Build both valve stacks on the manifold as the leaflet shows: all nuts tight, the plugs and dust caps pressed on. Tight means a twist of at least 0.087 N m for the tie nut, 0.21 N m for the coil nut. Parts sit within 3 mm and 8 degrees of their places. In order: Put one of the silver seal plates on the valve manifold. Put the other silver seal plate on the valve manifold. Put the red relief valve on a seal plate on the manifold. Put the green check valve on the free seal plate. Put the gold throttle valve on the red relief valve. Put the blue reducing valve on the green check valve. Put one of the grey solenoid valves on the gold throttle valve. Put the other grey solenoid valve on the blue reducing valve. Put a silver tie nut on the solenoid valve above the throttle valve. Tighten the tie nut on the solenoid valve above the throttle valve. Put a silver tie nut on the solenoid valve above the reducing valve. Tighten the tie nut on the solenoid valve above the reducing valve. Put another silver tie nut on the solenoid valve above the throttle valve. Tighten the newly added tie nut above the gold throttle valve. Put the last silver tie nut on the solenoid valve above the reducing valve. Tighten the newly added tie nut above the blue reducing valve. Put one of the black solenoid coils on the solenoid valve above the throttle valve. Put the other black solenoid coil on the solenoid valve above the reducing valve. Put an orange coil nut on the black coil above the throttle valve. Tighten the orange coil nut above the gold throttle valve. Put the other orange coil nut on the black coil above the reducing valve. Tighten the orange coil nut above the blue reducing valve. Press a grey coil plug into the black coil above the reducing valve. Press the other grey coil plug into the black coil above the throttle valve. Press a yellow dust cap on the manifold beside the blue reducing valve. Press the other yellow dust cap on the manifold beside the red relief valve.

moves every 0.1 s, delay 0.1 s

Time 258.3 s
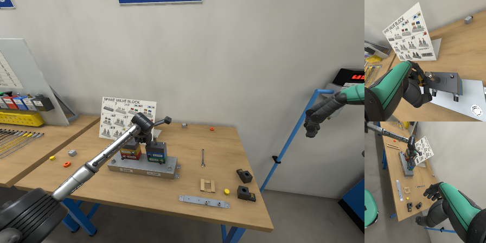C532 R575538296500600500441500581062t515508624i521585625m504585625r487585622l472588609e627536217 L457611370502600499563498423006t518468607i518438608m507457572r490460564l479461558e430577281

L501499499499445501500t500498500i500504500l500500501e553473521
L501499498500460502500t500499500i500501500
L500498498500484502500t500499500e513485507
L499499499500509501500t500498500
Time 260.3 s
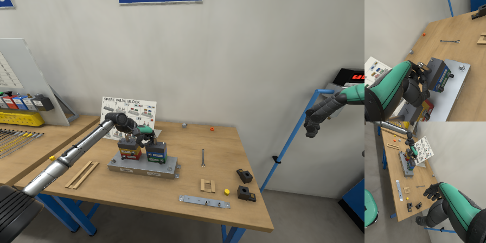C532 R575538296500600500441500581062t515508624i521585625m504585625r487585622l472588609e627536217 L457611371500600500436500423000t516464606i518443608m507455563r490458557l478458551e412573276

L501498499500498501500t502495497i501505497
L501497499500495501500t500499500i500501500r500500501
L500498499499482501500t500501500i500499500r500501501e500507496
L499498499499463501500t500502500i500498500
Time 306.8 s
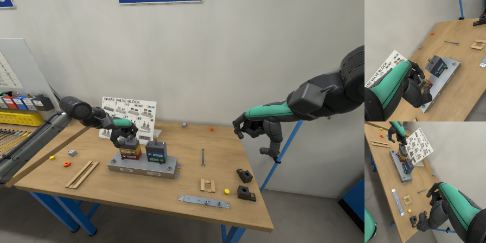C532 R540559314500600499456501590029t516517607i516577608m506543575r490540566l478539560e623539258 L442582342499600502450501413012t517472606i517433608m506456574r490460566l479461559e390570257

R461547520501506500500t501511499i501490500 L475466449498498500500
R474556512502504500500t500502499i501497499m500500499r500500499l501500499 L475465448499498500500
R487563505t499496500i500500499r501500500l501500500 L475465448499497500500e473470456
R496566501t500498500i500498500r501500500 L475465448498497499500
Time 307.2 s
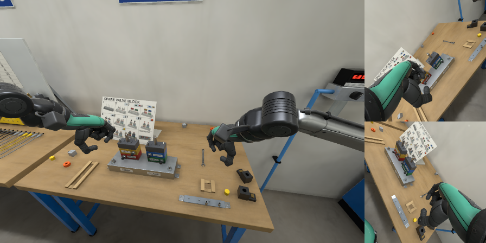C532 R528578320500600499461501592017t517524606i517569607m506544574r490540566l479539559e618545270 L434570324499600502453501412012t517472606i517433608m506456574r490460566l479461559e381564244

R500563499r500500501 L477466450498497499500e480459446
R501555499t501504500r499500500 L481471458e491480461
R501546499t500504500 L484476466499499500500e501511484
R501543500t500508498i501492497m500500499r500500498l500500499 L484479469499499500500e505527497
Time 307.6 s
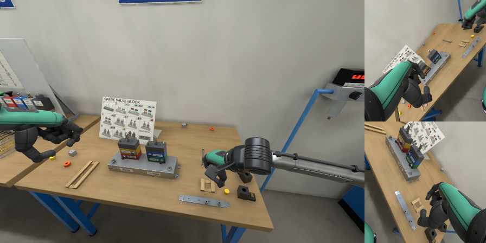C532 R527602321500600500461500592016t517524606i517567608m506543574r490540566l479539560e618552269 L425557306500600501456501410012t517472606i517433608m506456574r490460566l479461559e373551225

R500551500t500502500i500499500m500500501r500501500l500499500 L480476462499498500500
R500559500t501503499i501496499m500500499r500500499l500500499 L477470455498498500500e504515495
R501559499t500498501i499504501m500500501r500500501l500500501 L477469454498498500500e500500488
R501552498 L480472459e497491483
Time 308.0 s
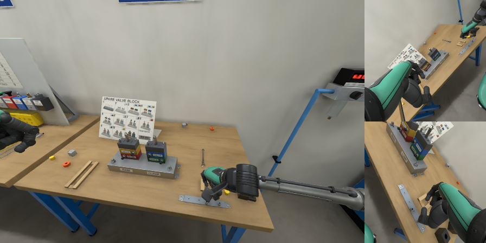C532 R527627321500600500461500592009t518529606i518563607m506543573r490540566l479539559e616561267 L416545287500600501459501409012t517472606i517433608m506456574r490460566l479461559e375562222

R501539498 L486480470499499500500e497490484
R500524500 L491487482e498491489
R500512501 L495494492e498495492
Le499496497
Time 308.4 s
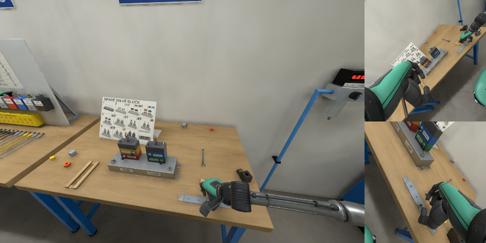C532 R527639321500600500461500592013t517527606i517567607m506543574r490540566l479539560e614566268 L411539278500600501460501408012t517472606i517433608m506456574r490460566l479461559e375559217

L500499499
hold
R500501500t500502500i500498500
R501509502t500502499r500500499l500500499
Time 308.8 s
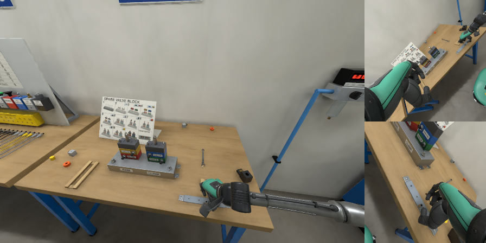C532 R527639321500600501461499592012t517527606i517566607m506543574r490540566l479539560e614566267 L411538278500600500460501408012t517472606i517433608m506456574r490460566l479461559e374559217

R501518504499500500500t500501500i500499500r500500499
R501520503t500502499i500498499
R500517501t500500501i500500501r500500501l501500500
R501511500r500500501
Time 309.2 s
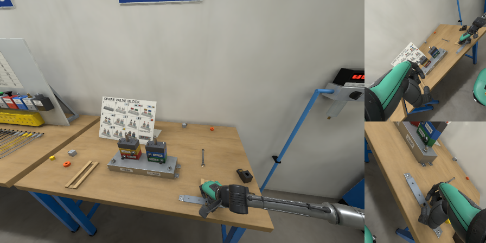C532 R528645322500600499461501592010t517530606i518565607m506543574r490540565l478539559e612568268 L411538278500600500460500408012t517472606i517433608m506456574r490460566l479461559e374559216

Ri500500501
hold
Rt500502500i500497500
Rt500505500i500494500
Ri501494500
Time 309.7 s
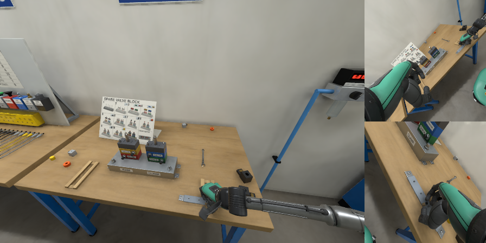C532 R528647322500600500461500592009t517530607i518564608m506543574r490540566l479539559e612569268 L411538278500600500460500408012t517472606i517433608m506456574r490460566l479461559e374559217

Ri501494499
hold
Rt500501500
Rt500502499
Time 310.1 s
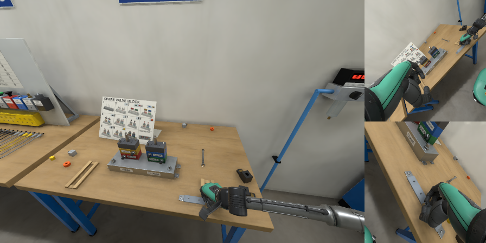C532 R528647322500600500461500592002t517534607i519558608m506543574r490540566l479539559e612569268 L411538278500600500460500408012t517472606i517433608m506456574r490460566l479461559e374559217

Rt500499499
Rt501501498i501496498m500500499r500500498l500500499
Rt501504497i501493497m500500497r500500497l500500497
Rt501506497i501493496
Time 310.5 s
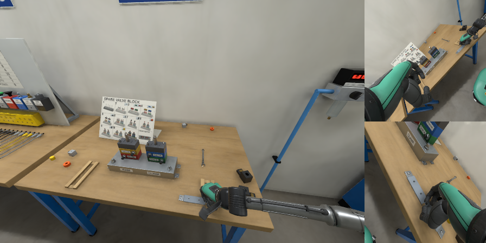C532 R528647322500600500461500592001t517534606i519556607m506543574r490540565l479539559e612569268 L411538278500600500460500408012t517472606i517433608m506456574r490460566l479461559e374559217

Rt501507497i501493497m500500497r500500497l501500497
Rm500500497r500500497l501501498
Rm500500497l501501498
Ri501493496m500500497r500500497l500500498
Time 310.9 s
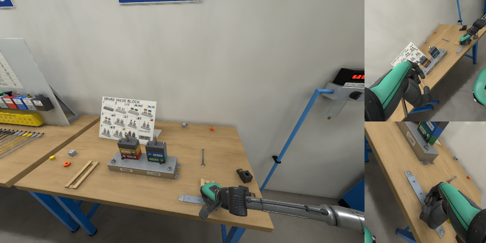C532 R528647322500600500461500592000t518535606i519555608m506543570r490540562l479540555e612569268 L411538278500600500460500408012t517472606i517433608m506456574r490460566l479461559e374559217

Rm500500497l500500498
hold
Rm500500497r500501497l500501498
R499500500
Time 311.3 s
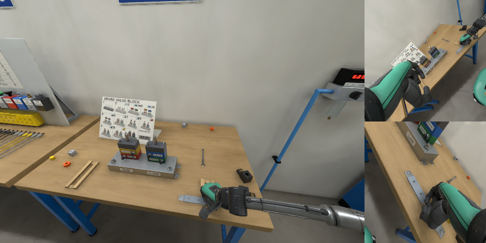C532 R528647322500600500461500592000t518535606i519555608m507543566r490540559l479540553e612569268 L411538278500600500460500408012t517472606i517433608m506456574r490460566l479461559e374559217

hold
Rm500501498r499501499l500501499
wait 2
R500489500m500501499r500502499e502493502
R498478501500499500500e503489503
